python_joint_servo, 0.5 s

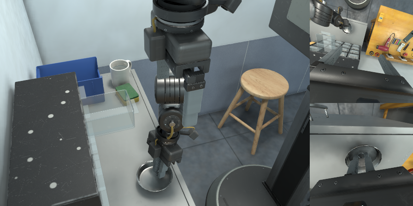R joints 77 -7 -115 63 -53 -10 146, 565 41 35, 20 12 -97, -26 96 7, 18. L joints 130 12 -124 70 -84 44 138, 594 204 482, 0 0 -100, 0 100 0, 110. Torso joints 832. Camera 731 536 782, -22 -71 -67, -95 30 0
right.servo_j([1.339, -0.120, -2.009, 1.093, -0.922, -0.180, 2.552])
right.gripper.move(0.018)
left.servo_j([2.261, 0.210, -2.159, 1.216, -1.458, 0.767, 2.414])
left.gripper.move(0.110)
torso.move(0.832)

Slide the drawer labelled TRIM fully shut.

right.servo_j([1.331, -0.120, -2.014, 1.090, -0.915, -0.191, 2.548])
right.gripper.move(0.030)
